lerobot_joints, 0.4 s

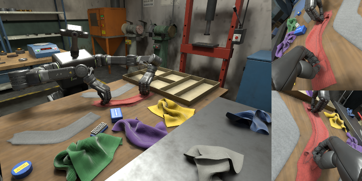R joints 124 40 -94 100 88 -59 23, 602 -83 819, 0 0 -100, 75 66 0, 0, tips 17 49 120, 23 59 126, 5 55 124, -12 52 121, -28 54 109. L joints 114 24 -77 43 115 -86 -63, 701 161 819, 0 0 -100, -11 99 0, 0, tips 15 -47 121, 19 -60 126, 4 -56 125, -12 -51 122, -28 -54 109. Torso joints 80. Base. Camera 1329 -550 1272, -64 65 -42, 72 70 -2
{"right_j1.pos": 124.5, "right_j2.pos": 39.6, "right_j3.pos": -93.6, "right_j4.pos": 100.4, "right_j5.pos": 87.8, "right_j6.pos": -58.6, "right_j7.pos": 23.4, "right_grip.pos": 0, "right_thumb_x.pos": 16.8, "right_thumb_y.pos": 48.7, "right_thumb_z.pos": 120.2, "right_index_x.pos": 23.0, "right_index_y.pos": 58.7, "right_index_z.pos": 125.7, "right_middle_x.pos": 4.6, "right_middle_y.pos": 54.7, "right_middle_z.pos": 124.2, "right_ring_x.pos": -12.2, "right_ring_y.pos": 52.0, "right_ring_z.pos": 121.2, "right_little_x.pos": -27.5, "right_little_y.pos": 53.7, "right_little_z.pos": 109.4, "left_j1.pos": 114.1, "left_j2.pos": 24.3, "left_j3.pos": -76.9, "left_j4.pos": 43.2, "left_j5.pos": 114.8, "left_j6.pos": -85.9, "left_j7.pos": -63.2, "left_grip.pos": 0, "left_thumb_x.pos": 15.3, "left_thumb_y.pos": -46.5, "left_thumb_z.pos": 121.0, "left_index_x.pos": 19.1, "left_index_y.pos": -60.2, "left_index_z.pos": 125.9, "left_middle_x.pos": 4.2, "left_middle_y.pos": -56.0, "left_middle_z.pos": 124.8, "left_ring_x.pos": -12.1, "left_ring_y.pos": -51.2, "left_ring_z.pos": 122.1, "left_little_x.pos": -28.1, "left_little_y.pos": -53.7, "left_little_z.pos": 108.9, "t1.pos": 79.9, "forward.pos": 0.0, "left.pos": 0.0, "turn_left.pos": 0.0}

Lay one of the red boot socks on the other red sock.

{"right_j1.pos": 124.5, "right_j2.pos": 40.3, "right_j3.pos": -93.6, "right_j4.pos": 101.3, "right_j5.pos": 87.7, "right_j6.pos": -58.7, "right_j7.pos": 23.5, "right_grip.pos": 0, "right_thumb_x.pos": 15.2, "right_thumb_y.pos": 39.6, "right_thumb_z.pos": 122.7, "right_index_x.pos": 20.9, "right_index_y.pos": 56.8, "right_index_z.pos": 124.3, "right_middle_x.pos": 4.0, "right_middle_y.pos": 58.7, "right_middle_z.pos": 124.7, "right_ring_x.pos": -12.2, "right_ring_y.pos": 58.6, "right_ring_z.pos": 121.8, "right_little_x.pos": -27.6, "right_little_y.pos": 59.7, "right_little_z.pos": 109.4, "left_j1.pos": 114.0, "left_j2.pos": 24.8, "left_j3.pos": -76.8, "left_j4.pos": 43.2, "left_j5.pos": 114.7, "left_j6.pos": -86.1, "left_j7.pos": -63.4, "left_grip.pos": 0, "left_thumb_x.pos": 15.9, "left_thumb_y.pos": -39.5, "left_thumb_z.pos": 122.6, "left_index_x.pos": 20.9, "left_index_y.pos": -57.2, "left_index_z.pos": 123.9, "left_middle_x.pos": 4.2, "left_middle_y.pos": -58.5, "left_middle_z.pos": 124.3, "left_ring_x.pos": -12.6, "left_ring_y.pos": -59.4, "left_ring_z.pos": 122.1, "left_little_x.pos": -28.6, "left_little_y.pos": -60.3, "left_little_z.pos": 108.9, "t1.pos": 79.7, "forward.pos": -0.1, "left.pos": 0.1, "turn_left.pos": 0.0}
